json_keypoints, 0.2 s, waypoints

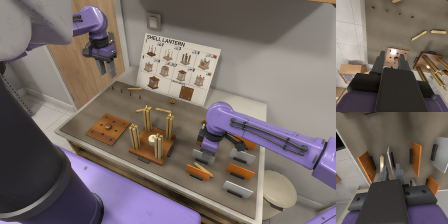R 410 -153 67, 0 0 -100, 100 -1 0, 24. L 520 342 217, 0 0 -100, 0 -100 0, 40. Base. Camera 39 -136 626, 65 26 -71, 40 -92 3
{"right": {"points": [410.5, -152.8, 187.1, 388.5, -152.6, 67.2, 432.3, -153.0, 67.1]}, "left": {"points": [519.9, 341.4, 337.4, 519.7, 311.5, 217.3, 519.8, 371.5, 217.4]}, "base": [0.0, 0.0, 0.000]}

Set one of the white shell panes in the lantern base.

{"right": {"points": [410.3, -153.3, 184.4, 388.6, -152.8, 64.3, 432.5, -153.1, 64.4]}, "left": {"points": [519.5, 341.4, 337.6, 519.3, 311.4, 217.6, 519.4, 371.4, 217.6]}, "base": [0.1, 0.0, 0.000]}
